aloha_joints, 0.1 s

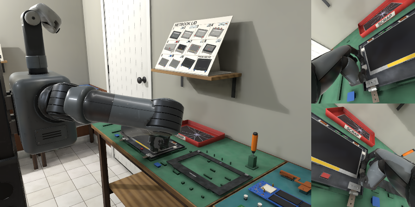R joints 66 64 -94 132 24 -76 108, 497 -104 19, 4 0 -100, 99 -15 4, 4, tips 17 30 108, 25 56 110, 6 45 65, -14 42 57. L joints 11 39 -39 129 3 -90 63, 493 155 19, 4 1 -100, -98 -18 -4, 3, tips 17 -31 108, 25 -57 109, 6 -45 65, -13 -42 58. Torso joints 590. Base. Camera -61 -906 502, 54 80 -25, 83 -56 -2
[0.194, 0.684, -0.689, 2.254, 0.045, -1.565, 1.099, 0.03, 0.017, -0.031, 0.108, 0.025, -0.057, 0.109, 0.006, -0.045, 0.065, -0.013, -0.042, 0.058, 1.156, 1.111, -1.635, 2.299, 0.427, -1.334, 1.890, 0.04, 0.017, 0.030, 0.108, 0.025, 0.056, 0.110, 0.006, 0.045, 0.065, -0.014, 0.042, 0.057, 0.590, 0.000, 0.000, 0.000]

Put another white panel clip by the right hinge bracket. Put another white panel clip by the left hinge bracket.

[0.191, 0.681, -0.694, 2.237, 0.039, -1.547, 1.101, 0.00, 0.019, -0.044, 0.102, 0.024, -0.045, 0.102, 0.006, -0.045, 0.065, -0.013, -0.042, 0.056, 1.148, 1.103, -1.639, 2.286, 0.415, -1.328, 1.892, 0.00, 0.019, 0.043, 0.102, 0.024, 0.044, 0.102, 0.006, 0.045, 0.065, -0.013, 0.043, 0.057, 0.590, 0.000, 0.000, 0.000]
